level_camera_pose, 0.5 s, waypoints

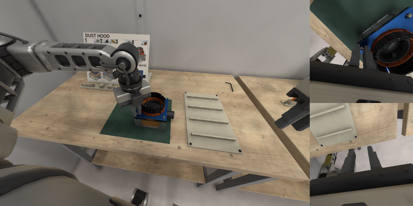R 348 225 148, 0 100 0, 99 0 -16, 30. L -72 313 262, 0 100 -1, 86 1 51, 9. Base. Head 17 45. Camera 404, 0 71 71, 100 0 0
R587556287500600500599500484030 L482578316500600499586501551009 B500500500 E500500

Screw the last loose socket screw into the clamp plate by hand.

L482578316500600500581500441008
